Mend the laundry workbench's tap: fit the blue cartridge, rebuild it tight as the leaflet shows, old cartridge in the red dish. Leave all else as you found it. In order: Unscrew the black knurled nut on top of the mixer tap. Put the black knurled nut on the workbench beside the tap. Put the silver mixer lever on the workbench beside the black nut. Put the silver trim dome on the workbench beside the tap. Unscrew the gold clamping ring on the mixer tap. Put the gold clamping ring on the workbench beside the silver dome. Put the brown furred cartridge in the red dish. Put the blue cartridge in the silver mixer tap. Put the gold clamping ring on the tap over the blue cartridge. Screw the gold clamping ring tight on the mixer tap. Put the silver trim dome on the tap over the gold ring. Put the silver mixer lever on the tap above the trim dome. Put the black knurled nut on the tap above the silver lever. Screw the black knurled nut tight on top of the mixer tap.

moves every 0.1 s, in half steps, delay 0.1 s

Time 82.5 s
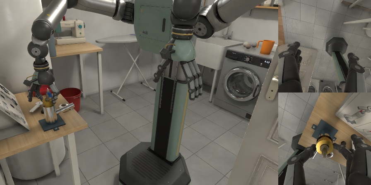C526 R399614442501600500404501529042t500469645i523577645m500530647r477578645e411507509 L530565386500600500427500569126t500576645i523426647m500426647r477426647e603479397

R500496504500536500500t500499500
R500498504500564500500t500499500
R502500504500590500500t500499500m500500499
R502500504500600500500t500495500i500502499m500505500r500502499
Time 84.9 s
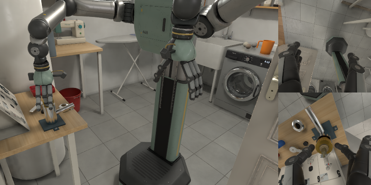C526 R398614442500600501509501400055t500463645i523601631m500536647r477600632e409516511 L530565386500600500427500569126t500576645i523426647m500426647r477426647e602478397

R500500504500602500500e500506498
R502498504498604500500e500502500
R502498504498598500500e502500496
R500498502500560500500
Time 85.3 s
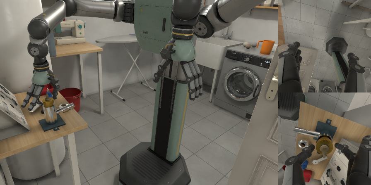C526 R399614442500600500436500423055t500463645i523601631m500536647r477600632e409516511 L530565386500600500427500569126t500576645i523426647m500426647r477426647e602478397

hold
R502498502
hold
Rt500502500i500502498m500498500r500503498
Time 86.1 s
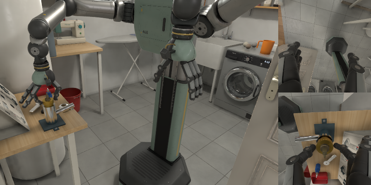C526 R399614442500600500424501435047t500467645i523600632m500531647r477602629e409516511 L530565386500600500427500569126t500576645i523426647m500426647r477426647e602478397

Rt500505500m500495500
Rt500507498i500502498m500489497r500499501
Rt500516495i500499501m500474491r500494505
R500498502500496500500t500523492i500496504m500465485
R500498502500474500500t500521493i500494505m500468487r500494505
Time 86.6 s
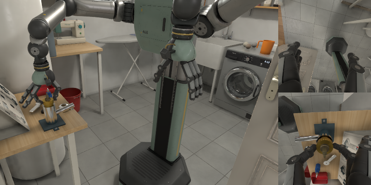C526 R399614442500600500424501435040t500470645i523599633m500528646r477599632e409517511 L530565386500600500427500569126t500576645i523426647m500426647r477426647e602478397

R502498502500446500500i500493505m500469489r500494505
R502498502498422500500t500520494i500494505m500471490r500493505
R502496502498406500500t500519494i500495503r500493505e506474494
R500496502500400500500i500496503m500472491r500493504
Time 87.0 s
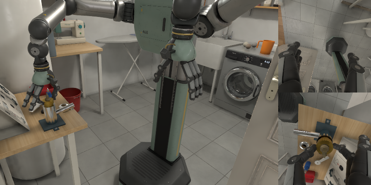C526 R399614442500600500461500408040t500470645i523592638m500528646r477592638e409513510 L530565386500600500427500569126t500576645i523426647m500426647r477426647e602478397

R502498502500398500500t500518495i500498501m500473491r500493504
R502498502500398500500r500494504
R500496502500398500500m500474491r500494503
R502496502500400500500e504494494
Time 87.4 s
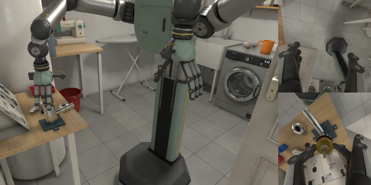C526 R398614442500600501546500411040t500470645i523585643m500528646r477584643e411508509 L530565386500600500427500569126t500576645i523426647m500426647r477426647e602479397

R502498502498398500500t500517495r500498501e500504498
R502498502498398500500m500475492r500497501e500504498
R502496502500398502500e502502494
R502498502500398502500e503506492
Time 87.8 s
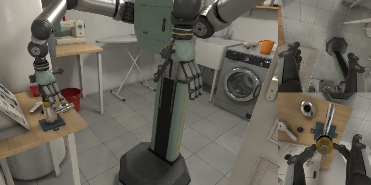C526 R398614442500600500592500460040t500470645i523584643m500528646r477580644e411508509 L530565386500600500427500569126t500576645i523426647m500426647r477426647e602479397

R502498502500400500500
R502496502500400500500e502500496
R502498502500400500500e500510496
R502498502500398500500
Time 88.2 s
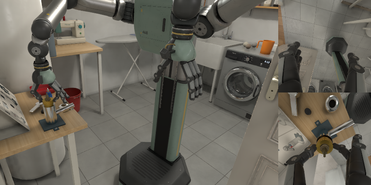C526 R398614442500600500593500536040t500470645i523584643m500528646r477578645e411509509 L530565386500600500427500569126t500576645i523426647m500426647r477426647e602479397

R502496502500398500500e500504498
R502498502500396500500
R502498502500400500500e502502496
R504496504500400500500
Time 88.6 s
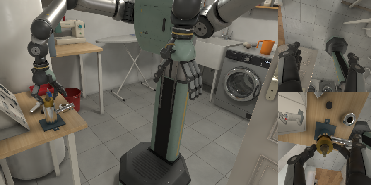C526 R398614442500600500541500591040t500470645i523584643m500528646r477578645e411508509 L530565386500600500427500569126t500576645i523426647m500426647r477426647e602479397

R504498504500398500500e500502500
R502498504500398500500e498508500
R502498504500398500500
R502496504500398500500e502504494
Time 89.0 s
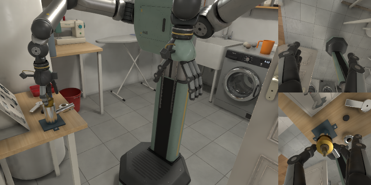C526 R399614442500600500465500594040t500470645i523584643m500528646r477578645e411507509 L530565386500600500427500569126t500576645i523426647m500426647r477426647e603478397

R502494502500400500500
R500496502500400500500
R500494502500404500500
R500494502498440500500
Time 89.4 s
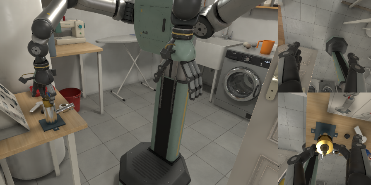C526 R399613442500600500410500543040t500470645i523584643m500528646r477578645e412505508 L530565386500600500427500569126t500576645i523426647m500426647r477426647e602479398

hold
R500498504500498500500
hold
R502494502t500519494m500472490
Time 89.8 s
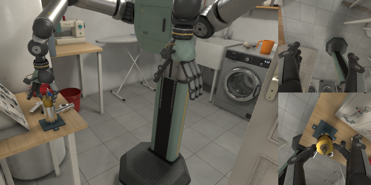C526 R399613442500600500404500527040t500470645i523584643m500528646r477578645e413504508 L530565386500600500427500569126t500576645i523426647m500426647r477426647e602479397

R502472502t500524492m500464485
R500446502t500525491m500463484
R500426506500504500500
R499420512500512500500
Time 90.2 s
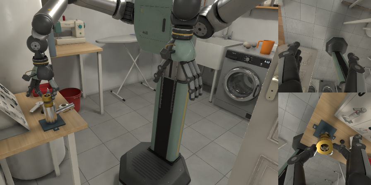C526 R399603442500600500404500528039t500471644i523584643m500528646r477578645e413498510 L530565385500600500427500569126t500576645i523426647m500426647r477426647e602479398

R494432532500526500500
R488460557500538498500
R482492587500548498500
R477522607500554500500
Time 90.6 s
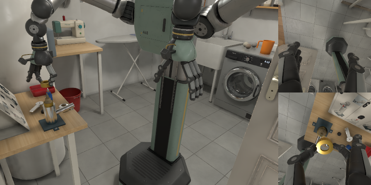C526 R397593451501600499413501548039t500471644i523584643m500528646r477578645e409494523 L530565385500600500427500569126t500576645i523426647m500426647r477426647e602479397

R476546611500560500500
R479562601500562500500
R482576587502562498500e475564566
R485588577502564500500e480570555
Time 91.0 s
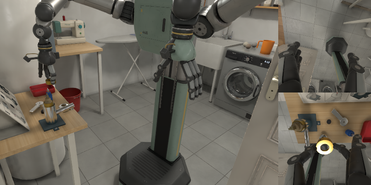C526 R391607476501600499448501586039t500471644i523584643m500528646r477578645e403504543 L530564386500600500427500569126t500576645i523426647m500426647r477426647e602479397

R488598563500562500500
R491602549500558500500
R494598536500554500500
R496588524500550502500
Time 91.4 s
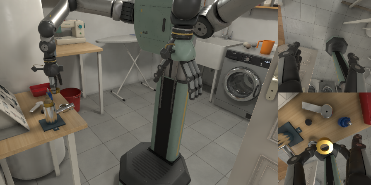C526 R389626486501600500486500599039t500471644i523584643m500528646r477578645e401518549 L530565386500600500427500569126t500576645i523426647m500426647r477426647e602479397

R499570512500538502500
R502550504500524500500
R502530500500512500500
R502516500
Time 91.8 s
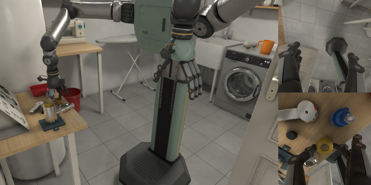C526 R389641488501600500511500599039t500471644i523584643m500528646r477578645e401525547 L530565386500600500427500569126t500576645i523426647m500426647r477426647e602479397

R502504500
hold
hold
R500498502t500512497i500503499m500480495
R500498502498498500500t500499500i500501500m500499500
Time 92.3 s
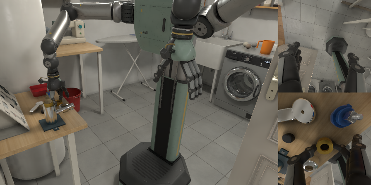C526 R389642488500600500512500599040t500471644i523585643m500528646r477578645e401526547 L530565386500600500427500569126t500576645i523426647m500426647r477426647e602479397

Rm500501500
R502498502i500498501
Rt500500499
Rt500499500i500499501m500500499r500502499
R502496502t500495500i500504498m500504500r500506497
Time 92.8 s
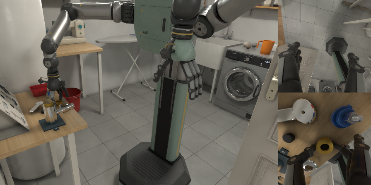C526 R389642488501600499511501599044t500469644i523583643m500531647r477578645e401526547 L530565386500600500427500569126t500576645i523426647m500426647r477426647e602479397

R502490502t500491501i500512492m500508500r500513493
R500470502i500512491r500514492
R502448498t500496500i500508494m500504500r500513491
R505422488500498502500i500510492m500501500r500512491e502460500
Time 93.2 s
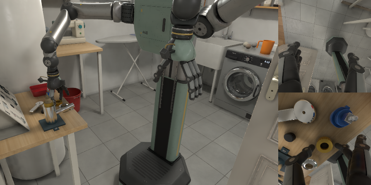C526 R388638488501600499511501599058t500461645i523592638m500537647r477591638e401523550 L530565386500600500427500569126t500576645i523426647m500426647r477426647e602479397

R506404474i500510492r500509493e503448488
R509398459500498500500
R514402445502496498500r500503498
R519406431i500502498
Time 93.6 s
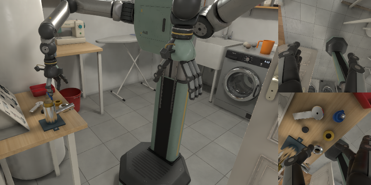C526 R390618481500600499509501600059t500461645i523601631m500538647r477601630e401512546 L530565386500600500427500569126t500576645i523426647m500426647r477426647e602479397

R521416425500496500500
R522424415500496500500
R524436411500496500500i500502498e522464411
R526454406500496500500i500503497e531460402
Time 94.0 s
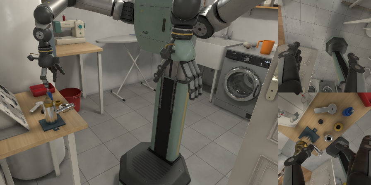C526 R394598461500600499506501600059t500461645i523600631m500538647r477603629e405504531 L530565386500600500427500569126t500576645i523426647m500426647r477426647e602479397

R524476407e535474402
R519508425500498500500
R512536447500496500500
R506556472
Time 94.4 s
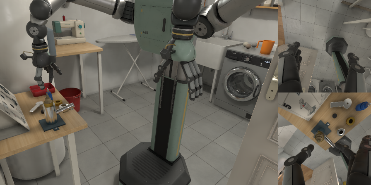C526 R398598445500600500504500600059t500461645i523600631m500538647r477603629e410502513 L530565385500600500427500569126t500576645i523426647m500426647r477426647e602479397

R501564492
R500554502
R502536504
R502518504
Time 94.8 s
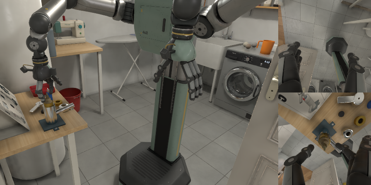C526 R399610442500600500503500600059t500461645i523600631m500538647r477602629e410509510 L530565386500600500427500569126t500576645i523426647m500426647r477426647e602479398

hold
hold
hold
hold
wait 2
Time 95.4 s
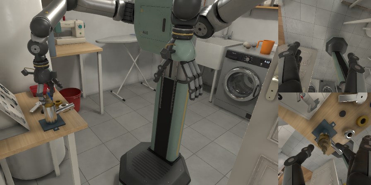C526 R399612442500600500504500600059t500461645i523600631m500538647r477602629e410510510 L530565386500600500427500569126t500576645i523426647m500426647r477426647e602479397

R500500502
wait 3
Rt500503500i500502498m500497500
Rt500507500m500493500
Rt500510500m500490500
Rt500512500m500489500
